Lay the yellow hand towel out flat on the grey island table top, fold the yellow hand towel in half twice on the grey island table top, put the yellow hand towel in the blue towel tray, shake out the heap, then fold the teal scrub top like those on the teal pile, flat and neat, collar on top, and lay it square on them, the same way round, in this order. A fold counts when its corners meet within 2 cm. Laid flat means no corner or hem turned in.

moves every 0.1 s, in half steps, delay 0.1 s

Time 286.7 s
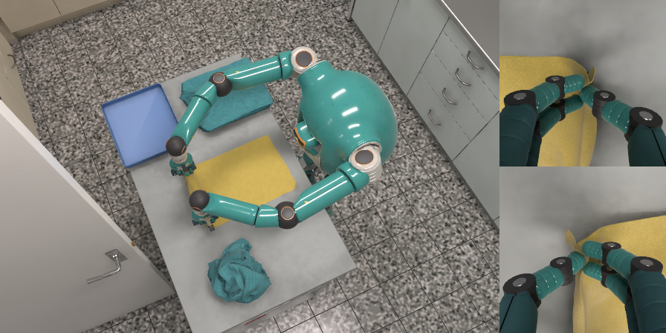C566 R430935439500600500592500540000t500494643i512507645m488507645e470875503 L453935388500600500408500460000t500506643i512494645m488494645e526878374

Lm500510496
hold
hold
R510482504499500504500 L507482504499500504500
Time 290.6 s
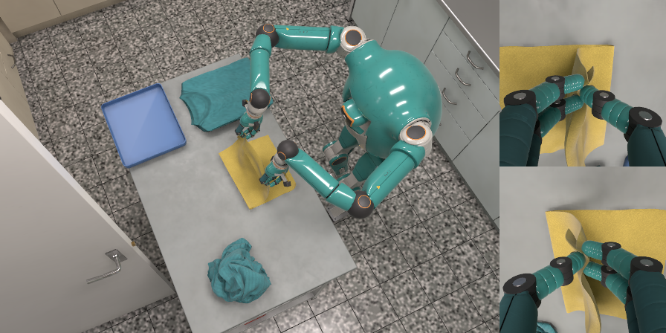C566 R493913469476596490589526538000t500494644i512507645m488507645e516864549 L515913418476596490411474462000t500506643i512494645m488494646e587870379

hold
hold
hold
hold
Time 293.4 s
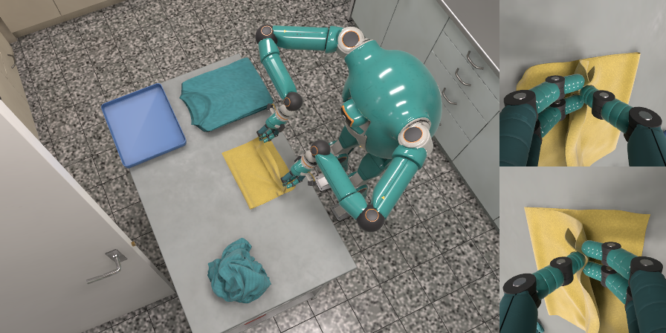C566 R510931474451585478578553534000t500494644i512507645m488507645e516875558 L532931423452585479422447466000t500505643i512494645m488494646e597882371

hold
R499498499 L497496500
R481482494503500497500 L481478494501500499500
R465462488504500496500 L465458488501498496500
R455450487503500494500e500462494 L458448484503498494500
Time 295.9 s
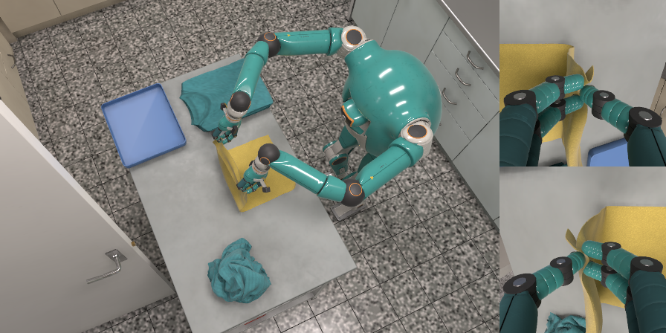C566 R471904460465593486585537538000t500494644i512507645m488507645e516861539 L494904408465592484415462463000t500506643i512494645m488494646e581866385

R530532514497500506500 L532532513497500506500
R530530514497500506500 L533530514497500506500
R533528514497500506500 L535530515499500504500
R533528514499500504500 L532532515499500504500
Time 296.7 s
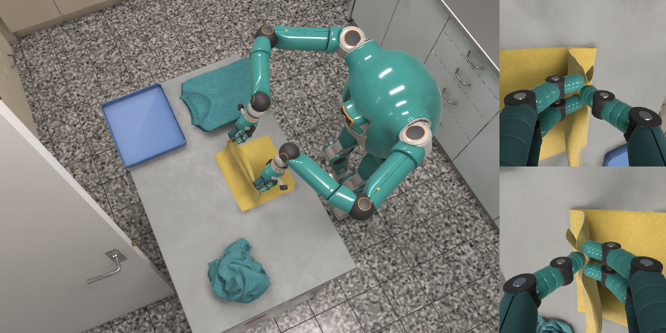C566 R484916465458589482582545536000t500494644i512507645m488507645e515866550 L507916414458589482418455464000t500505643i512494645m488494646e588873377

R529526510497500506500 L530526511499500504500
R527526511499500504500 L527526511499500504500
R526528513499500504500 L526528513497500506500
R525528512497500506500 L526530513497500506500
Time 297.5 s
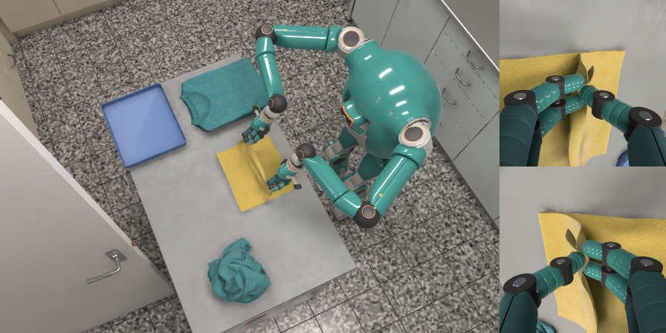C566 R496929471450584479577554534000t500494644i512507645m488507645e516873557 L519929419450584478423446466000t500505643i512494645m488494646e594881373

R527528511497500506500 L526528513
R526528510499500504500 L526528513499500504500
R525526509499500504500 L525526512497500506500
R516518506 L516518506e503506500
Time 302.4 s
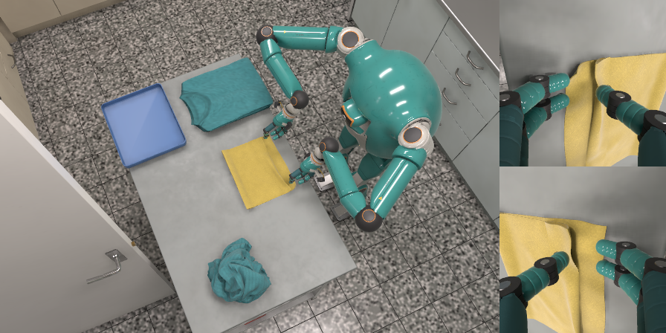C566 R518938480454587480579550535026t500478646i512521647m488521647e517878560 L542938430454587480421450465026t500522646i512479646m488479647e597887372

R496482499504500493500t500494500i500506500m500506500 L496482499504500490500t500506500i500494500m500494500
R493464499508500483500t500496500i500504500m500504500 L494464497506500481500t500504500i500496500m500496500
R491454498509500478500t500489500i500511500m500511500 L493454496509500478500t500511500i500489500m500489500
R491458498509498478500t500497500i500503500m500503500e497460497 L493458496509502478500t500503500i500497500m500497500
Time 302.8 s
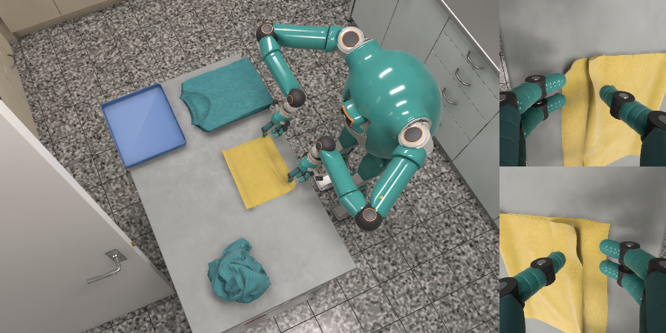C566 R518932480463592484584540537037t500472646i512526647m488526647e516873560 L541932429464592483416460464036t500527646i512474647m488474647e596882372

R490464496512488487500t500491500i500510500m500510500 L487462496502514483500t500510500i500490500m500490500
R487472494515476495500t500497500i500503500m500503500 L483470495495524485500t500503500i500497500m500497500
R484472491517470499500t500491500i500509500m500509500 L480474493491530486500t500509500i500491500m500491500
R483476492517468499500t500497500i500503500m500503500 L481478494488532486500t500503500i500497500m500497500
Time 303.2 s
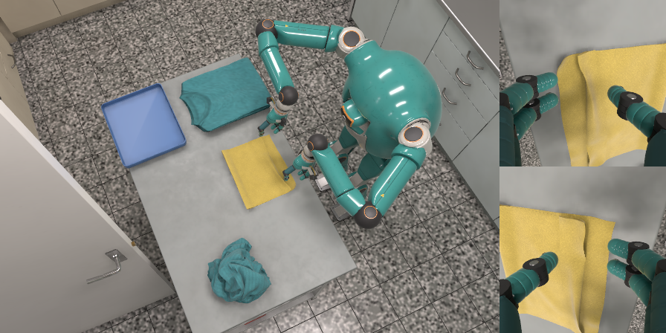C566 R515925479471595490580530553051t500465646i512533647m488533647e516867558 L538925428473595486407471478051t500535646i512467647m488467647e593877373

R483476492517468499500t500492500i500508500m500508500 L483476492488530486500t500508500i500492500m500492500
R481476491517470499500t500497500i500503500m500503500 L481474494489530488500t500503500i500496500m500497500
R481476491517470499500t500492500i500508500m500508500 L481476494489532488500t500507500i500492500m500492500
R483476492517468499500t500497500i500504500m500504500 L481476494488532486500t500503500i500496500m500496500e484472515
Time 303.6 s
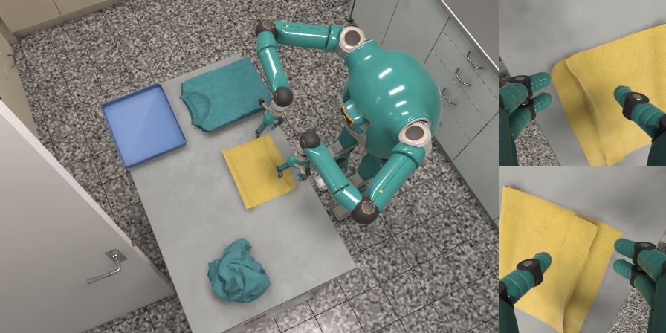C566 R511920477474596495565521573064t500459646i512540647m488540647e516863554 L535920427479596484402479502064t500541646i512460647m488460647e590872375

R484476494515468498500t500493500i500508500m500508500 L480476495489530488500t500507500i500493500m500493500
R483474495517470499500t500496500i500504500m500504500 L480474495489530488500t500504500i500497500m500496500
R483476492517470499500t500493500i500507500m500507500 L481476494489530488500t500507500i500493500m500493500
R482476490517470499500i500504500m500504500 L481474491489530488500t500504500i500496500m500496500
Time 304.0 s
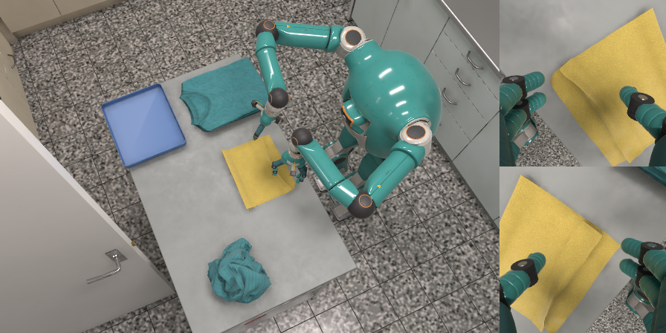C566 R508914476475597501546511588077t500452646i512546647m488547647e516859549 L530915425484597481404490526077t500547646i512454647m488454647e586867379

R483476492517470499500t500494500i500507500m500506500 L481476491489530485500t500507500i500493500m500493500e487466518
R484478494515472498500 L484476494489530488500e488456519
R490486496510482498500 L489484498493518493500
hold
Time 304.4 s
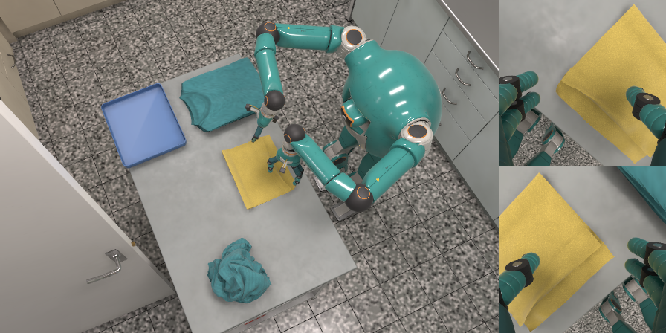C566 R505910475476597507529500596088t500447646i512553647m488552647e516857545 L527910424489596476410500544089t500554646i512448647m488447647e584860382

hold
L501498499501500501500
hold
L500500500
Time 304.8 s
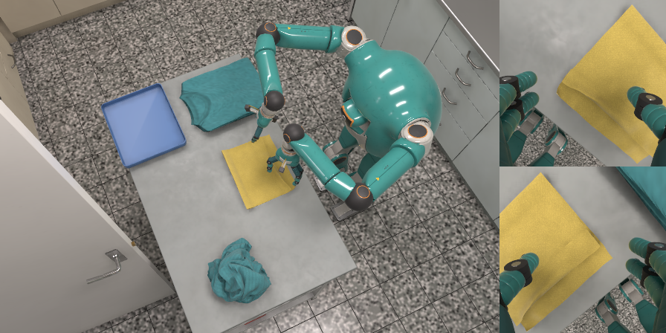C566 R505910474475597507528500596089t500447646i512553647m488552647e516857545 L527910424488597477410500544090t500554646i512447647m488447647e584860382

R500504497500498500500t500501500i500499500m500499500 L497504500500502500500t500499500
R495516490501486496500 L490516502503514497500t500495500i500503500m500502500
R492532485500476492500t500502500i500497500m500498500 L483532504507524493500t500497500i500502500
R489538482499470489500t500505500i500498500m500498500 L479538505508530491500t500495500i500503500m500503500
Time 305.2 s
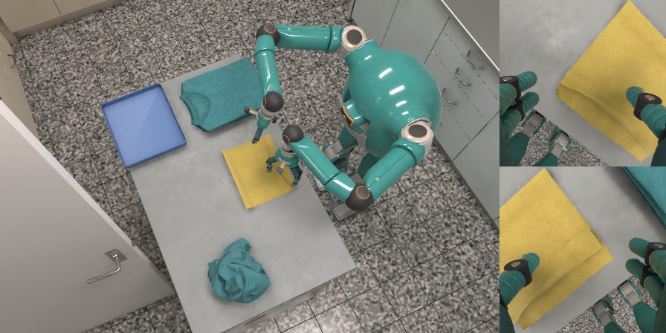C566 R504913473478597505519499598087t500448646i512552647m488551647e516859544 L525913424489597480415501553085t500551646i512449647m488448647e583862382

R489538479499468489500t500502500i500498500m500498500 L479538505508530491500t500499500i500502500
R489538479499470489500t500502500 L479538505508530491500t500499500i500503500m500502500
R491540481502470489500t500506500i500494500m500494500 L479540505508532491500t500494500i500507500m500506500
R489540482502470489500t500499500i500499500m500499500 L480540504508532494500t500501500i500501500m500501500
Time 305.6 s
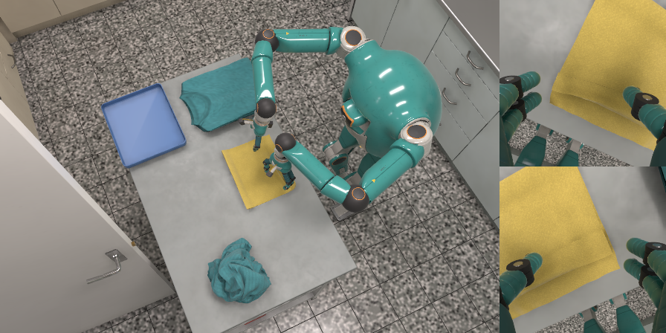C566 R502921469485599502499498600083t500450646i512550647m488550647e515863543 L521921425492599487427503569082t500550646i512451647m488450647e582866383

R489540482499468489500t500504500i500496500m500496500 L480538504508530494500t500495500i500504500m500505500
R488540481499468489500t500499500i500499500m500499500 L482538505508530491500t500501500i500499500m500501500
R489538479499470489500t500501500i500497500m500497500 L481538507508530491500t500498500i500504500m500503500
R489538479499470489500t500507500i500493500m500493500 L482540505508532491500i500501500m500501500
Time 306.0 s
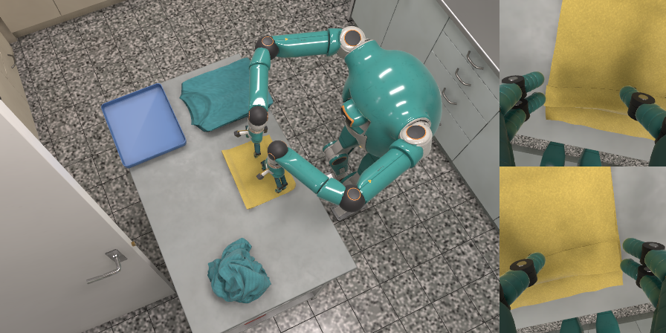C566 R500930464495600500473499596076t500453646i512547647m488546647e515870538 L517930427497600496448502585075t500547646i512454647m488454647e580873386

R492538482499472489500t500501500i500499500m500499500 L482536505507530493500t500496500i500504500m500504500
R497532489500482494500t500508499i500494499m500494499 L490530505506518497500t500500499i500499500m500501500
R500526497t500497500i500502500m500502500 L500524503
R501520501 L503522500500500500500t500502500m500499500
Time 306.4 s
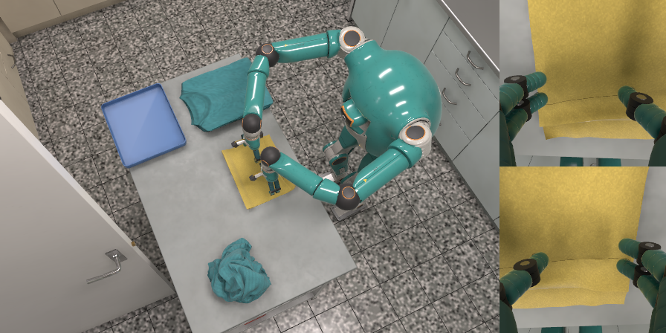C566 R499937461500600499460500592066t500458646i512542646m488541646e516874534 L515937428500600500461500592072t500545645i512456647m488456647e578877388

R506522503t500496500i500503500m500504500 L503522500
R506524503 L501522501
R506522503 L504520501
R512514505 L513512504
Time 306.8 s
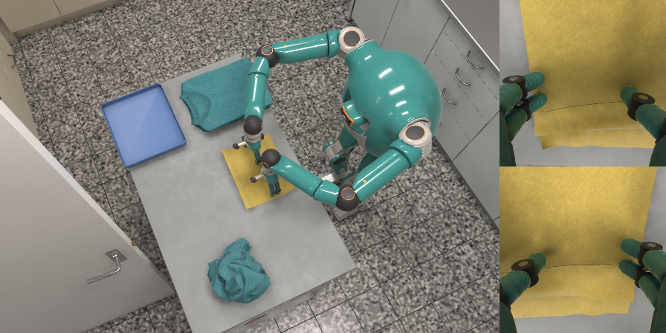C566 R500942462499600499460500592073t500454646i512545647m488545647e516876535 L515941428500600500460500592074t500546646i512455647m488456647e578878388

R519506509 L520502507
R522500512 L523500510
R523500513 L523502510
R525500512 L522502509
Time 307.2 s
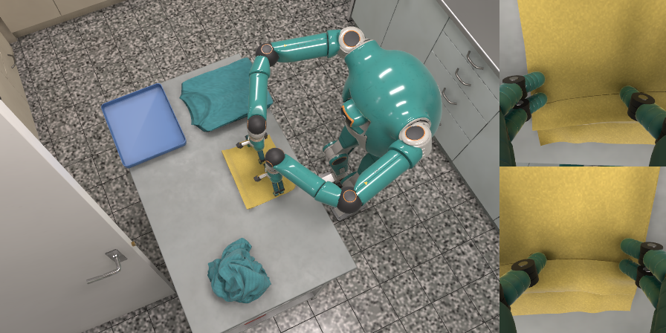C566 R504943464499600499460500592073t500454646i512545647m488545647e515877538 L520942430500600500460500592074t500546646i512455647m488456647e580879386

R525500509 L522500509
R523500510501500499500 L523500510
R523500510 L523500510
R523500510 L523502510
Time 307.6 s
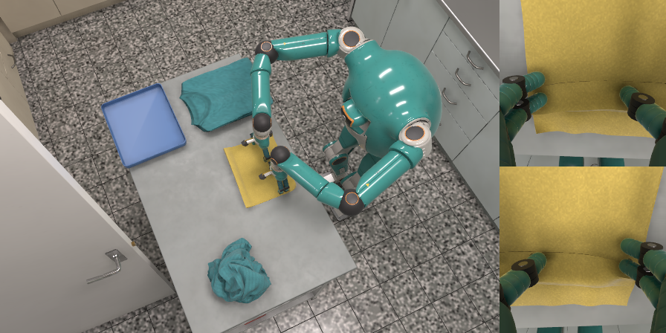C566 R509943466500600500460500592073t500454646i512545647m488545646e515877541 L525942432500600500460500592074t500546646i512455647m488456647e582880384

R523500510 L523502510
R522500509 L522500509
R519500509 L520500510
R512502505 L513500506
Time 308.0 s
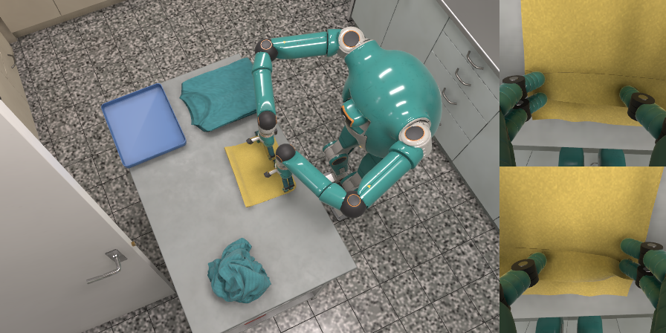C566 R514943468500600500460500592073t500454646i512545647m488545646e515877543 L530942434500600500460500592074t500546646i512455647m488456647e583880382

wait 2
R500500500
hold
L497500500
R503500500 L496502499
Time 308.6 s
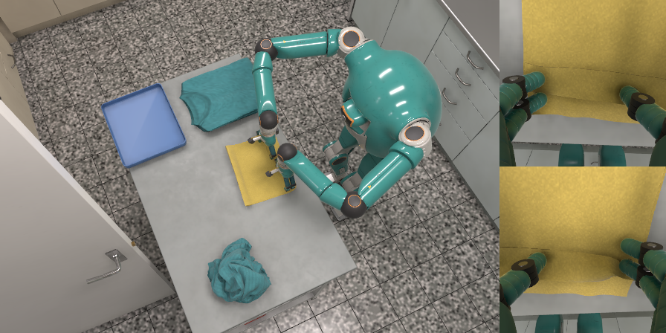C566 R515943469500600500460500592073t500454646i512545647m488545646e515877543 L530942434500600500460500592074t500546646i512455647m488456647e583880382

L494502497
R503500500 L494504497
R506500503e500492503 L500502500
R510500504 L510502504
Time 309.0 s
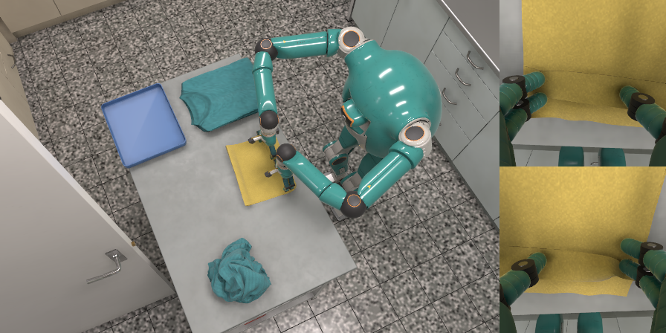C566 R515943469500600500460500592073t500454646i512545647m488545646e515877543 L529943434500600500460500592074t500546646i512455647m488456647e583880383

R513498506 L516500506
R513502506 L516502506
R513500506 L516500506
R513502506 L516500506
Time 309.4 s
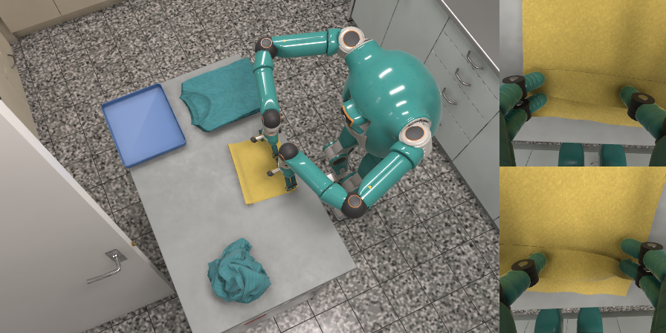C566 R518943470500600500460500592073t500454646i512545647m488545646e515876544 L532943435500600500460500592074t500546646i512455647m488456647e584880382

R513502506 L516500506
R516502506 L517502508
R516500506 L516502509
R515500508 L516500509
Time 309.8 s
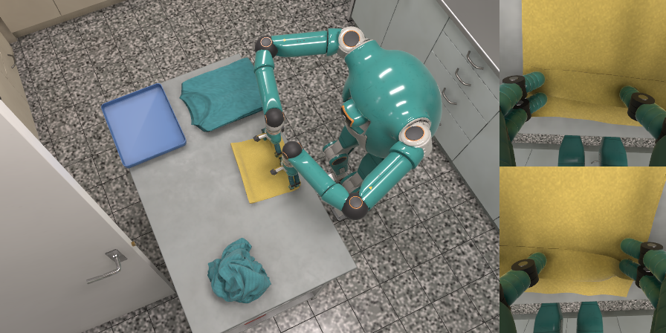C566 R521943471500600500460500592073t500454646i512545647m488545646e515876546 L536943437500600499460500592074t500546646i512455647m488456647e585880381

R515502508 L517500508
R515502508 L516502506
R510500504 L512502505
L506500503
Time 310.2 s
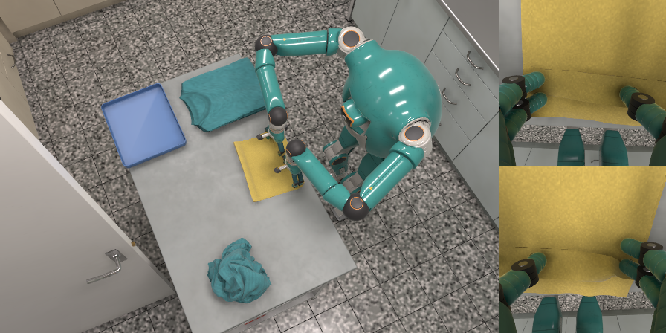C566 R524943473500600500460500592073t500454646i512545647m488545646e515876547 L539943438500600499460500592074t500546646i512455647m488456647e585881380

hold
R500500500
hold
R500486500 L500488500
R500466500 L501468499
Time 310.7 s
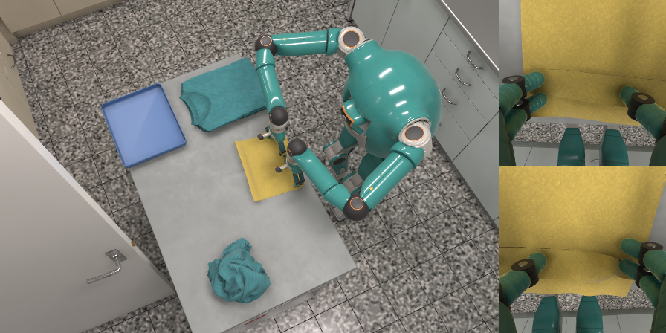C566 R524943473500600500460500592073t500454646i512545647m488545646e515876547 L539943439500600499460501592074t500546646i512455647m488456647e585880380

R480466490 L481466491
R451484474 L449484478
R429498462 L426500471
R420502460 L418502469
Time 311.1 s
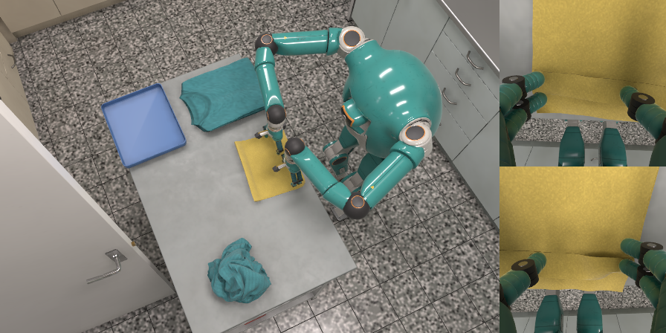C566 R518938469500600500460500592073t500454646i512545647m488545646e515874543 L533938436500600500460500592074t500546646i512455647m488456647e583878382

R440508470 L439506478
R474516487 L474514490
R496520499 L494520497
R500520500 L500522500
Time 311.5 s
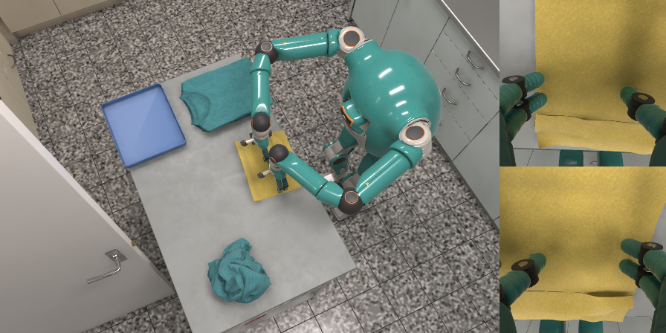C566 R508940464500600500460500592073t500454646i512545647m488545646e515876538 L522940432500600500460500592074t500546646i512455647m488456647e581879385

R499516499 L501518501
hold
hold
hold
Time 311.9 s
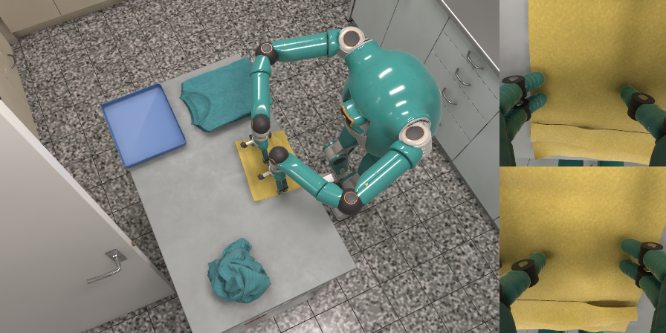C566 R507943464500600500460500592073t500454646i512545647m488545646e515877538 L523943432500600500460500592074t500546646i512455647m488456647e581880385

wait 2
R500502500
L500502500
R501504501 L500504500
R500504500 L500504500
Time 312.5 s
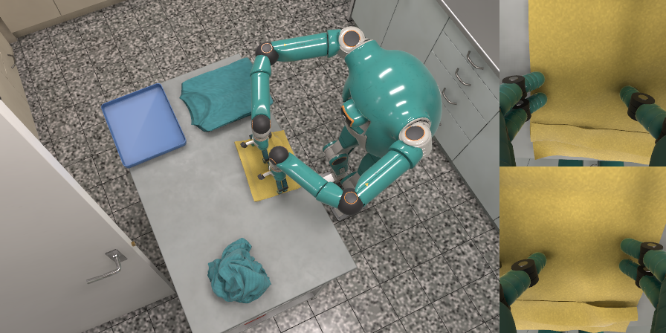C566 R507943464500600500460500592073t500454646i512545647m488545646e515877538 L523943432500600500460500592074t500546646i512455647m488456647e581880385

R500504500 L500504500
R500504500 L500506500m500499500
R500504500
hold
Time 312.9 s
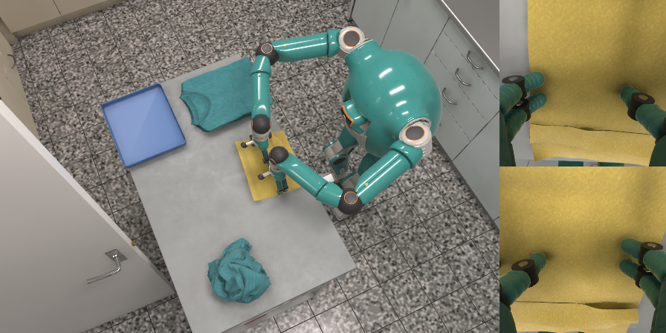C566 R507944464500600500460500592073t500454646i512545647m488545646e515877538 L523944432500600499460501592074t500546646i512455647m488455647e581880385

hold
R504502501 L503504500i500501500
R516502506 L514504505m500499500
R527502511 L527504511
R535502515 L533504514
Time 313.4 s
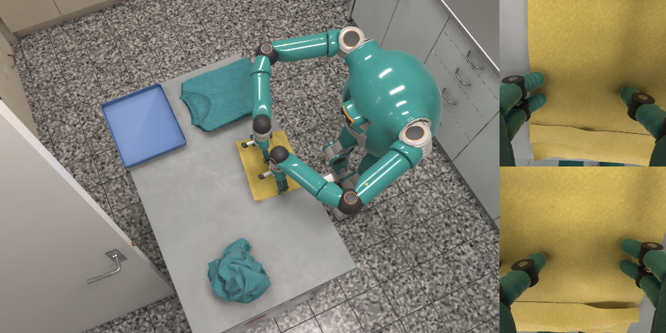C566 R510944465500600500460500592074t500454646i512545646m488545646e515877539 L524944432500600499460501592075t500546646i512455647m488455647e582880384

R535504515 L535504515
R535504515 L535504515
R535504515m500499501 L533504514
R535504518 L533504514
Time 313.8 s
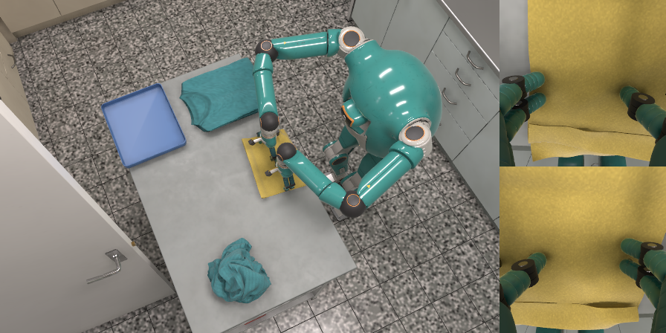C566 R517944468499600500460500592074t500454646i512545646m488545646e515877543 L531944436500600499460501592075t500546646i512455647m488455647e583881382

R535504518 L535504515
R536504517 L536504514
R535504515 L536504514
R535504515 L533504514
